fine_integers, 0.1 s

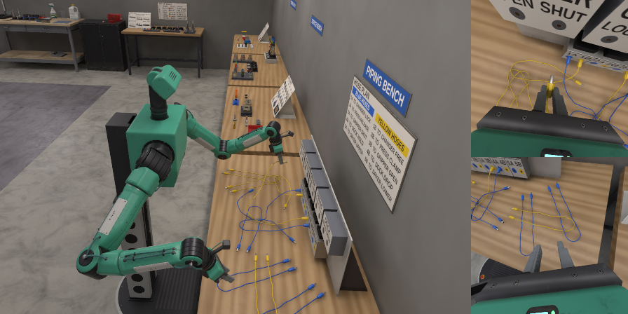R 383 -554 216, 55 27 -79, 43 -90 0, 33. L 656 263 214, 31 2 -95, 6 -100 -1, 13. Base. Camera 387 -1402 1184, 1 87 -50, 100 1 3
38330,-55439,21598,-27702,-6286,-9491,3283,65578,26292,21429,-30863,-843,-4928,1286,0,0,0

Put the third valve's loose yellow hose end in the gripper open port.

38312,-55377,21646,-27710,-6290,-9489,3283,65910,31762,23501,-30907,-158,-5179,0,14,-1,-1
